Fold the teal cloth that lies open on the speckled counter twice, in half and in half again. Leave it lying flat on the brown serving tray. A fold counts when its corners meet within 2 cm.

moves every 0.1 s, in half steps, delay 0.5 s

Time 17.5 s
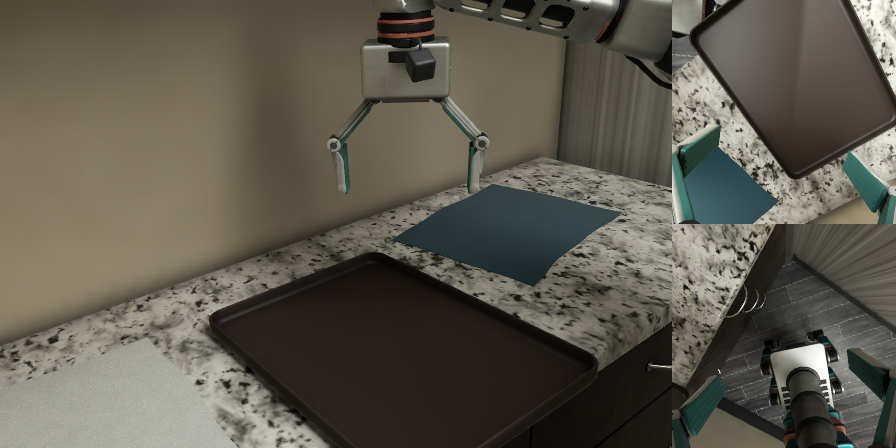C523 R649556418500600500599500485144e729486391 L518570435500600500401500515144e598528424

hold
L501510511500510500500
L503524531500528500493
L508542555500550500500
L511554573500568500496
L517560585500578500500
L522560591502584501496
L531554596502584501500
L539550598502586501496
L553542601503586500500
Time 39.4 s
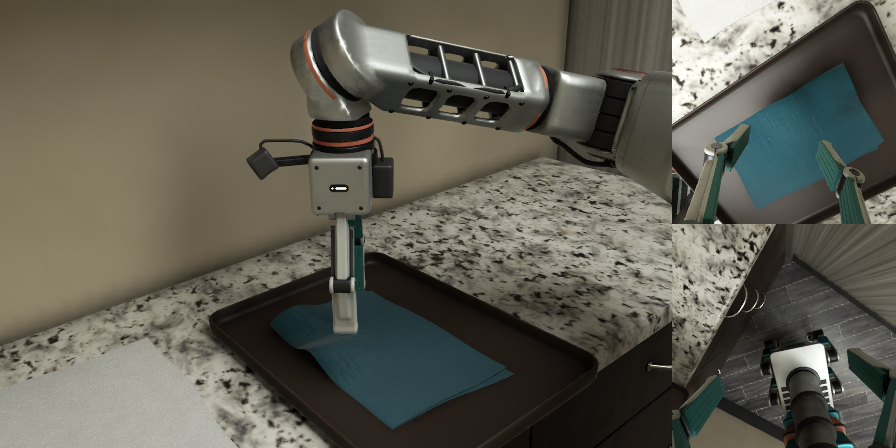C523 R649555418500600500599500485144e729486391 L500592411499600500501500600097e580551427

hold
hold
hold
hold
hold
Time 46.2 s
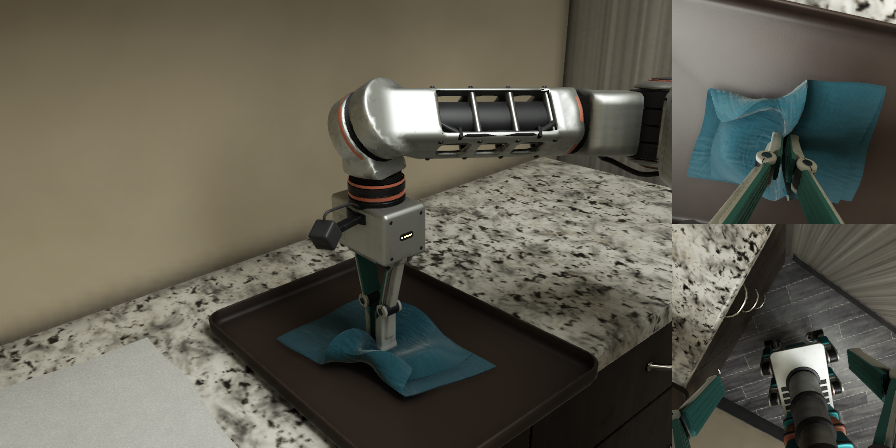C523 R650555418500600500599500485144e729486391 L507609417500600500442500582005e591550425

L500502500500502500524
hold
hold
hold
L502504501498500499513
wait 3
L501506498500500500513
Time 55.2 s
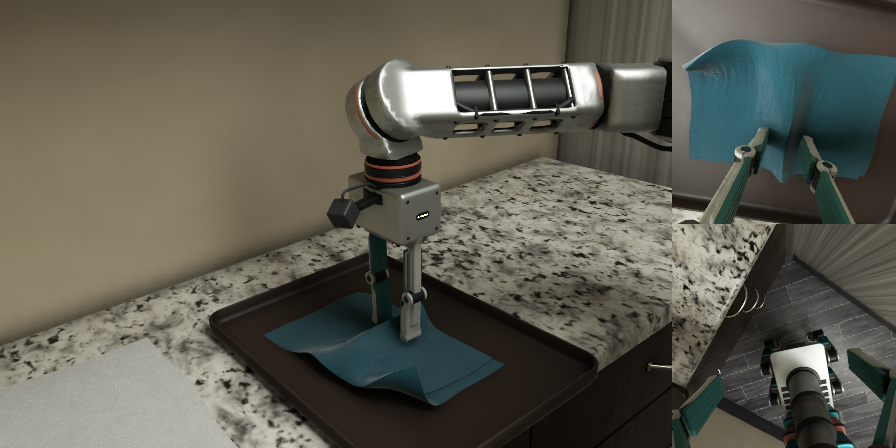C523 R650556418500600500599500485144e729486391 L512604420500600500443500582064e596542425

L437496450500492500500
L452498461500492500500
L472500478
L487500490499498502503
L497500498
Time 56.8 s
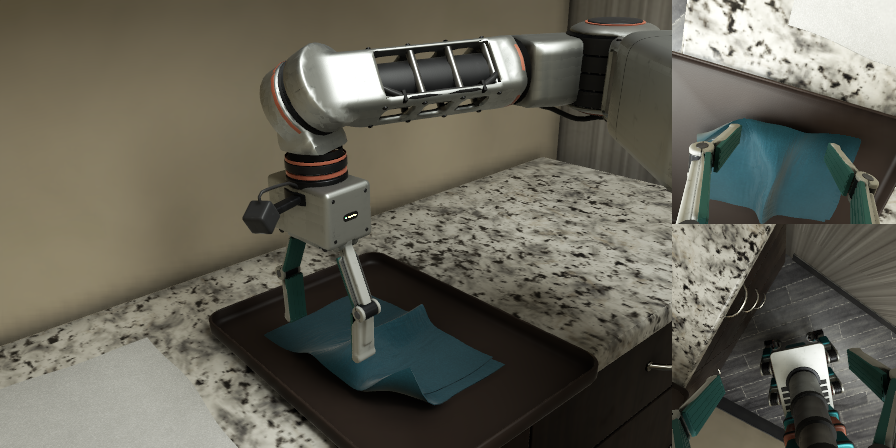C523 R650555418500600500599500485144e729486391 L491602404500600500435500576091e572536428

L500520500
L500512500
L500506500500500500493
L500504500
L500504500500500500490
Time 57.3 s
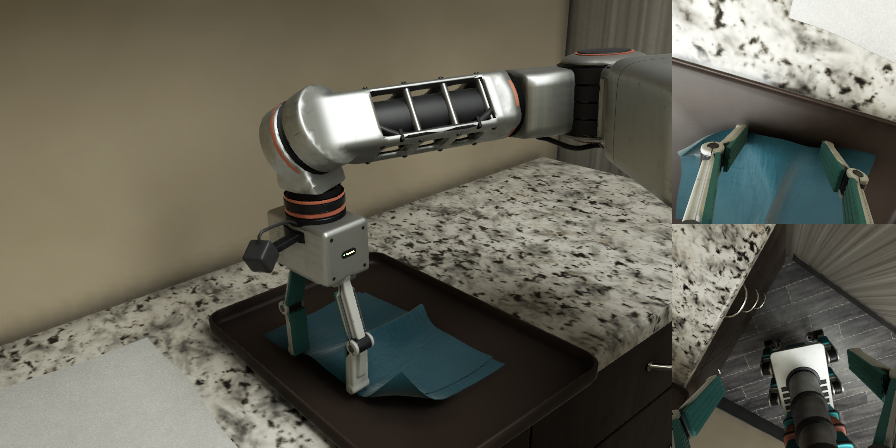C523 R649555418500600500599500485144e729487391 L491610404500600500435500576091e572543428

L499504502500500500490
hold
hold
L500506500502500501493
hold
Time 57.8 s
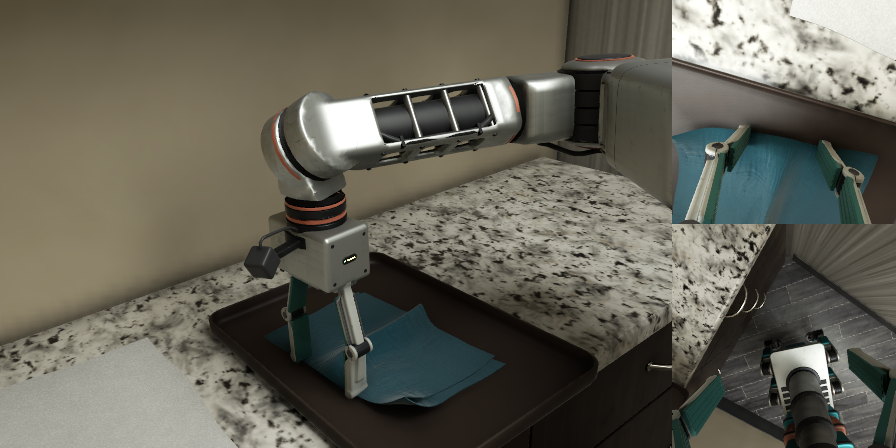C523 R650555418500600500599500485144e729486391 L491610404500600500435500576079e572544428

L500506500500500500492
hold
L500506503
hold
hold
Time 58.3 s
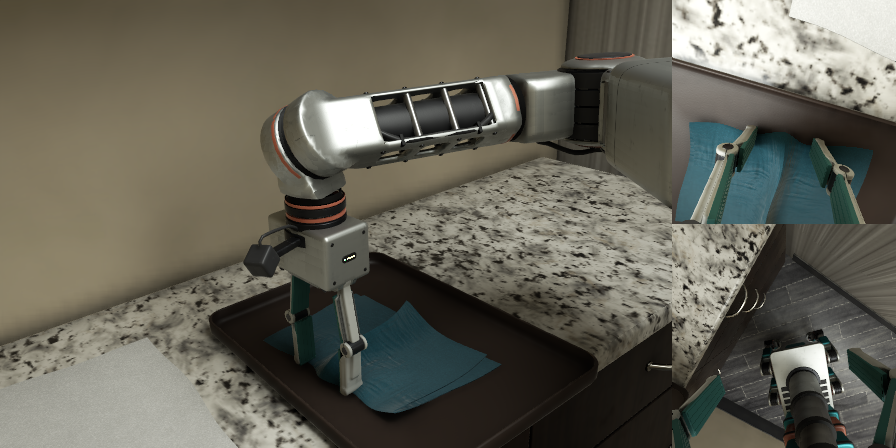C523 R650556418500600500599500485144e729487391 L491609404500600500435500576069e572543428

hold
hold
hold
hold
L499504502500500500490
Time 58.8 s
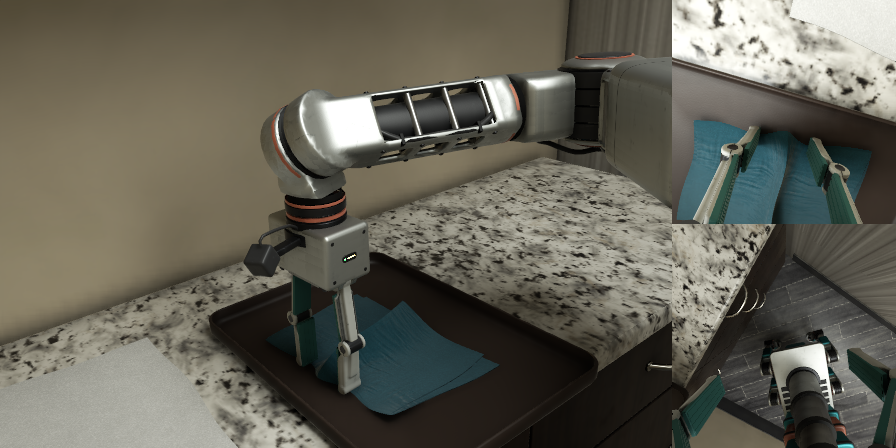C523 R650555418500600500599500485144e729487391 L491609404500600500435500576062e572543428

L499504502500500500490
L499504502502500501490
hold
L500504500500500500494
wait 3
L499504502502500501490
L499504502502500501490
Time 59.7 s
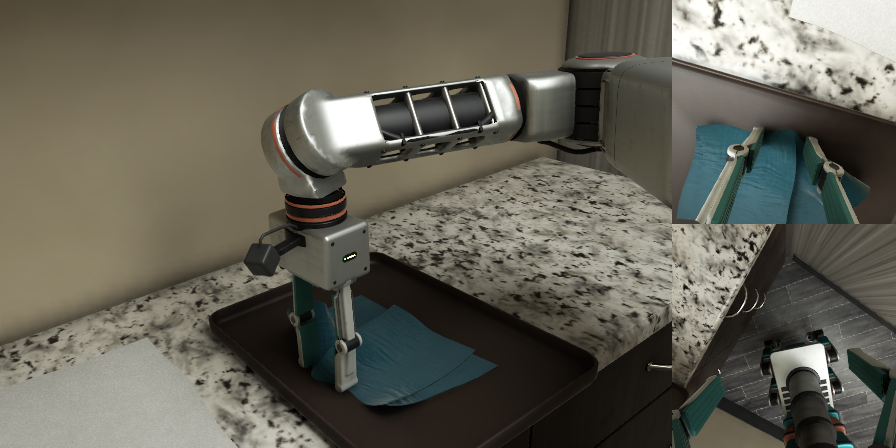C523 R650555418500600500599500485144e729487391 L491609404500600500435500576048e572543428

L500504500
hold
L500504500500500500495
hold
hold
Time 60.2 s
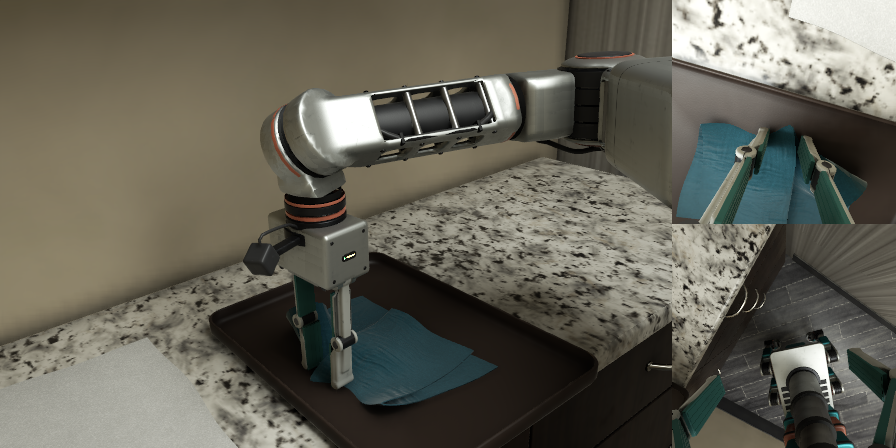C523 R650555418500600500599500485144e729486391 L491609404500600500435500576039e572543428

hold
hold
hold
hold
hold
hold
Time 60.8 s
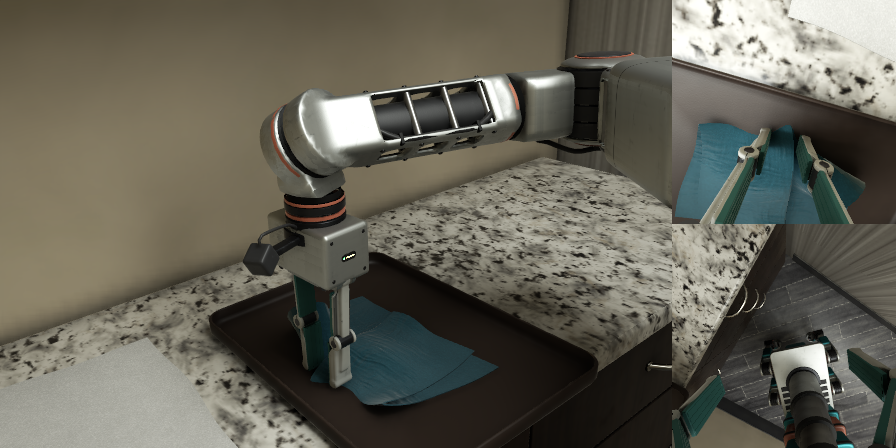C523 R650555418500600500599500485144e729486391 L491609404500600500435500576035e572543428

L500504500500500500507
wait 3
L503504500500500500507
hold
hold
L500504500
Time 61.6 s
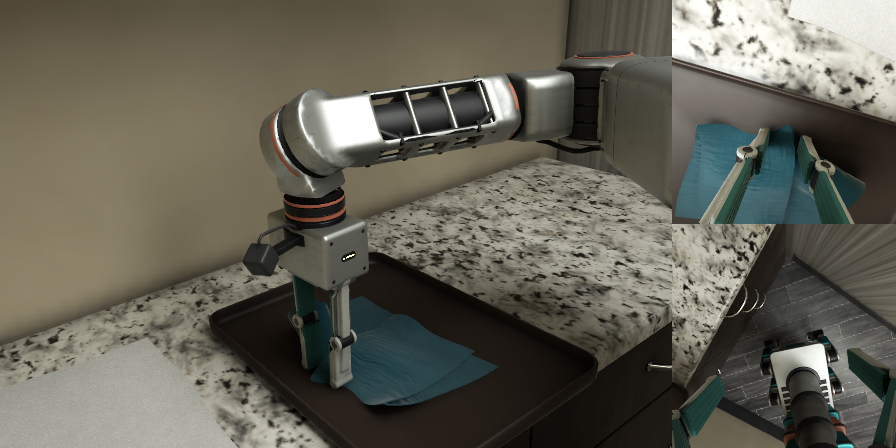C523 R650555418500600500599500485144e729487391 L491609404500600500435500576043e571543428

L500504500500500500507
hold
hold
hold
L500504500500500500507
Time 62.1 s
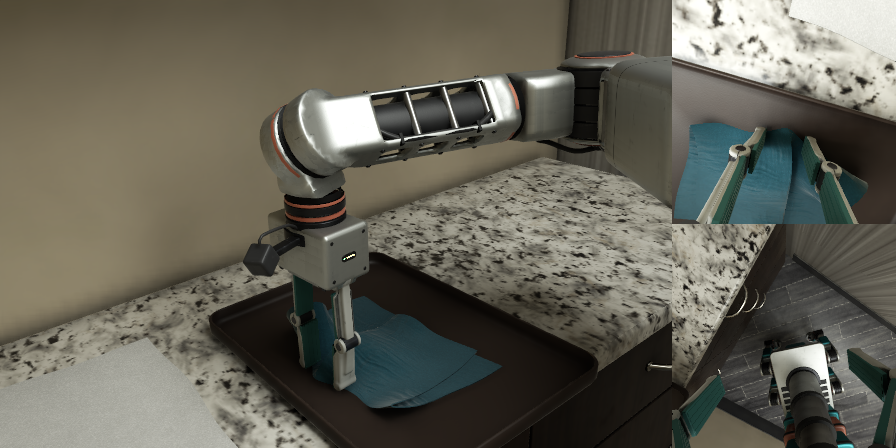C523 R650555418500600500599500485144e729486391 L491609404500600500435500576049e572543428

hold
L500504500
hold
hold
hold
hold
